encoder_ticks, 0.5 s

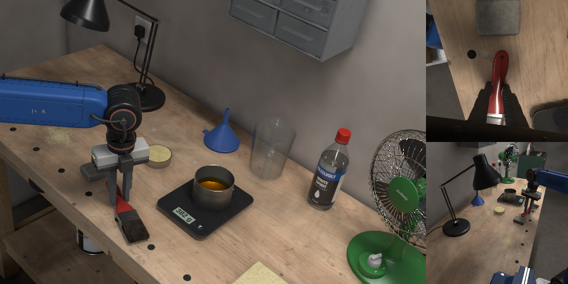R joints 38 -10 104 0 85 -108, 619 -337 22, 1 0 -100, 94 -34 1, 23. Camera -15 -1061 932, 65 48 -59, 66 -74 14
2476,1937,3235,2052,3016,825,23

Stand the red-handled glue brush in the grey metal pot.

2508,2012,3056,2168,3126,913,0
